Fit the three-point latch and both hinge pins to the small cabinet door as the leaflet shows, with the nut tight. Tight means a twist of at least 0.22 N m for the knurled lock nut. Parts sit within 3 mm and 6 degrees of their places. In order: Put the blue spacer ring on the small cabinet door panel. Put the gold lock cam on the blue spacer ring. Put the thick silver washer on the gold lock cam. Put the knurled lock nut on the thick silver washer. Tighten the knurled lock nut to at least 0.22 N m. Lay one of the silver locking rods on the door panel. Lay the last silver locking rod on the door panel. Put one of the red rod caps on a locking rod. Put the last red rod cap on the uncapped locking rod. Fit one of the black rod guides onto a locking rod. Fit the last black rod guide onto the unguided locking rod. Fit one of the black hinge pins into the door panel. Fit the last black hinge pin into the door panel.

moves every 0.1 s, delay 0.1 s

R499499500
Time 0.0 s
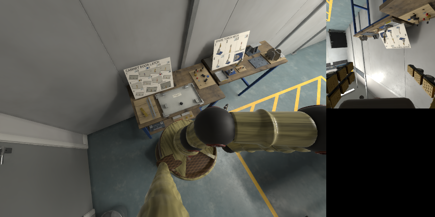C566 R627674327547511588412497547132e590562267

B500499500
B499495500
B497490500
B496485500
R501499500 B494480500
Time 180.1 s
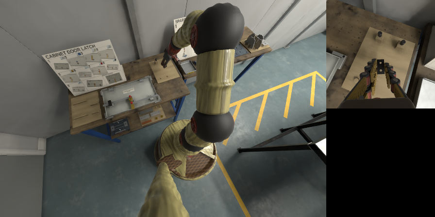C566 R500667420477591534573493568019e530541316

R477491439502511496500
R478496439499510500500
R478498439497509504500
R478500439496509506500
R478502438496509506500
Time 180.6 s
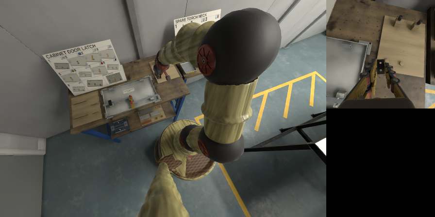C566 R488664386485591539585491552019e530531287

R478503438497509505500
R479505439498509505500
R481507445498509504500
R484510454498507504500
R489512471499504503500
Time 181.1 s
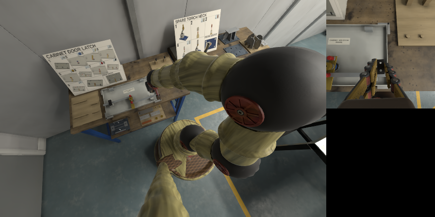C566 R479666360485591540592498539019e536532273

R495512484499502502500
R498507494
R500502498
R501499499
hold
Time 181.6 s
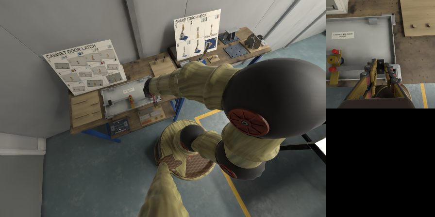C566 R476670353484591539593500536019e537535271

hold
hold
R502499500
R503499500
hold
hold
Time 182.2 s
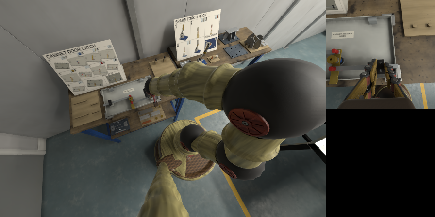C566 R477670354484591539593500536019e537535271

hold
R501499500
R502500500
R502502500
R502503500
R501503500
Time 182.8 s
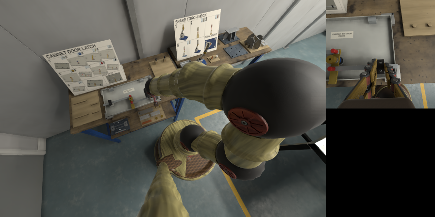C566 R477671354484591539593500536019e537535271

R501503500
R501503500
R501504499
R501504499
R501505499
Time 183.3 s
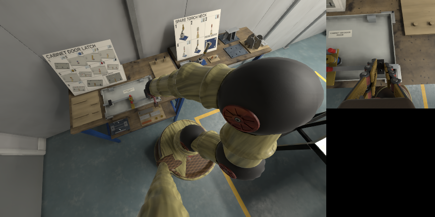C566 R477673354485591539593500536019e536536272

R501504500
R502503500
R502505499
R502507499
R502508499
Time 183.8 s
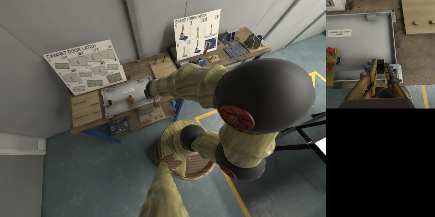C566 R476675354484590540593501536019e535537273

R501499500500500500500
hold
hold
hold
hold
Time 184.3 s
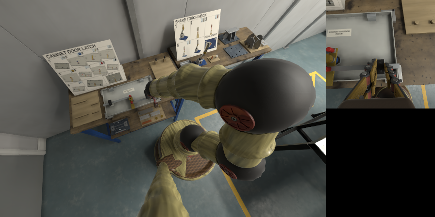C566 R477675354484590540593500536019e535537273

hold
R502499500500500500510
R502499500500500500509
hold
hold
hold
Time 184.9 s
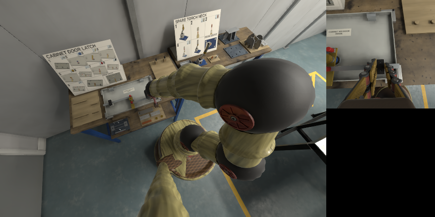C566 R477675354485591539593500536023e535537273

hold
hold
hold
R501491500500499500500
R501484502500497498496
R502478509501490495500
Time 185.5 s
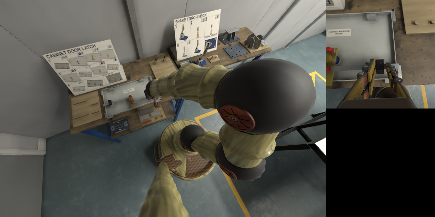C566 R477674354484591539593500537028e536536272

R503477516502483491500
R504481522503476487500
R504487525504473484500
R504491526505473481500
R504493526506475479500
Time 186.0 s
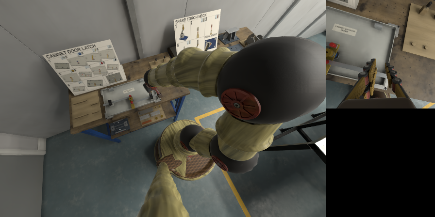C566 R478665362488592538575483564024e533531276

R504495526506477476500
R504496526507480473500
R503496525507482471500
R502496524507484470500
R501497526506485470500
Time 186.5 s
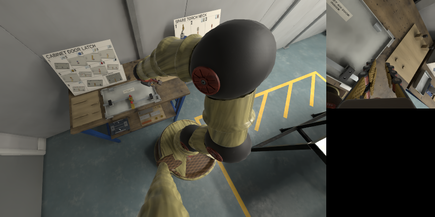C566 R479664376511588546530453583024e523532286

R500497528505486469500
R499497532503487469500
R497496535502488468500
R496496540500489468500
R494496545499489468500
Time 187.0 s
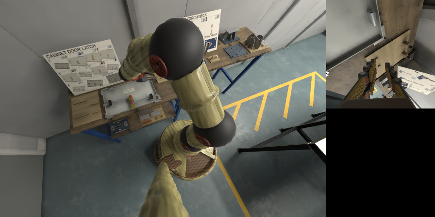C566 R479663391543570557479446581024e504540301

R492495551497490468500
R491495554496491467500
R490495558495492467500
R491498558494493468500
R497506553495494474500
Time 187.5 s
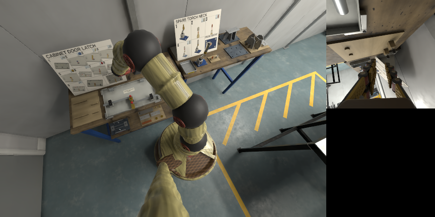C566 R474661417566543562442477578024e484559322

R505514543496496481500
R509515528499497489500
R508511514
R504505504
R502500500
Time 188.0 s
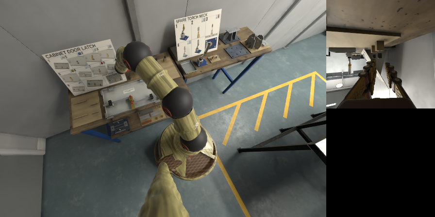C566 R475667436573526563435501576024e476576336

R501499499500499500500
R501499500
hold
R502499500
R505502501
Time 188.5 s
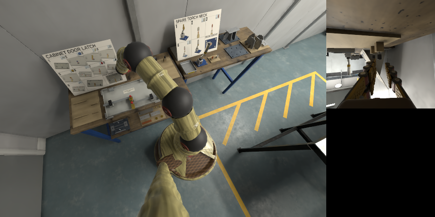C566 R475668437572526564434500575024e476576336

R509506503
R512508506
R513507508
R512505508
R510503506
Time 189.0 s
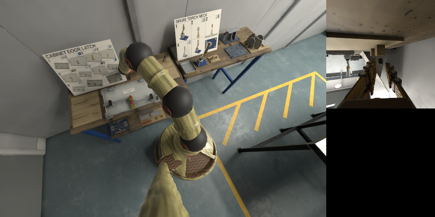C566 R480672440573526564434500575024e478579339

R506500504
hold
hold
R501498499500500500483
hold
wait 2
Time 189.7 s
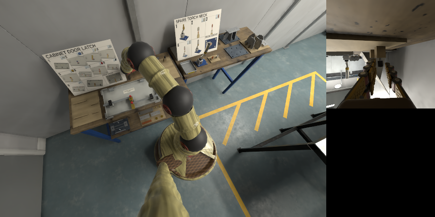C566 R481672441572526564434500575024e478579340

hold
hold
hold
hold
hold
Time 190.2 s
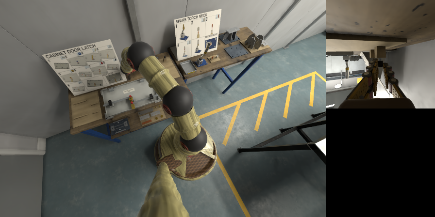C566 R481672441572526564434501575013e478579340

hold
hold
hold
R502491500
R502484500
R502476499
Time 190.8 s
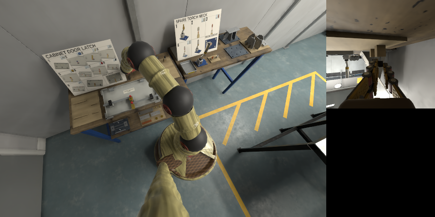C566 R482671441572526564434501575012e479578340

R501473498500501501500
R498470496499500504500
R494473491497499508500
R485483481494498517500
R476495472491497526500
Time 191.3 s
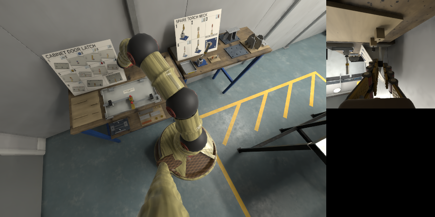C566 R479658439569533564433497574012e483568334

R470502466489496531500
R468505465488496533500
R467506464487496534500
R466506463487496534500
R465505462487497534500
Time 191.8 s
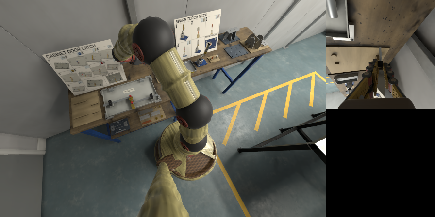C566 R463660421535574557436475572012e494549319

R464505460487497534500
R462504458488497532500
R461504457488498531500
R459505455488499527500
R457506453487500524500
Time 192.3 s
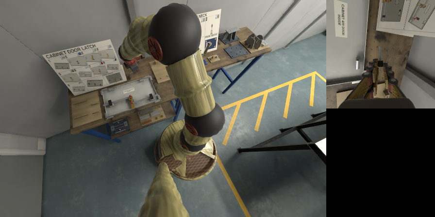C566 R443663400486590540452458577012e506538308

R455509451487502518500
R455513453488502513500
R459522463490502508500
R466530478492501505500
R478529491
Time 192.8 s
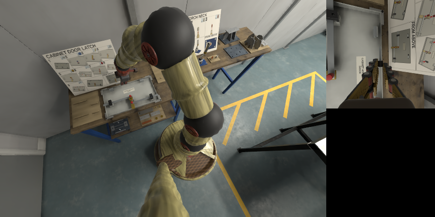C566 R421671379466591524465463586012e502538306

R489521499498500502500
R497510500
R500502499
hold
hold
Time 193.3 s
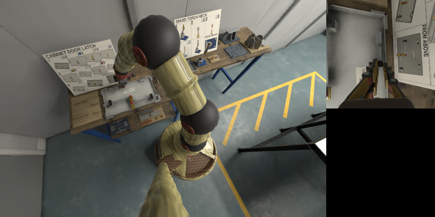C566 R416679378464591522466465587012e496543310

hold
hold
R501499500500499500500
R500500500500498500500
R498501499500498500500
